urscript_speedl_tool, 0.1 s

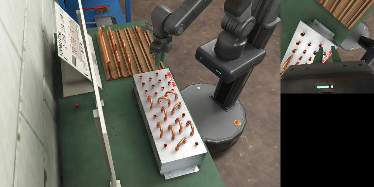R 94 750 787, 2 100 -1, 56 0 83, 26. Base. Camera 926, 1 78 62, 100 -1 0

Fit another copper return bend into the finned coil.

speedl(in_tool([0.189, 0.145, 0.038, 0.00, 0.02, 0.45]), a=5)
rq_move(196)
set_base([0.000, 0.000, 0.00])
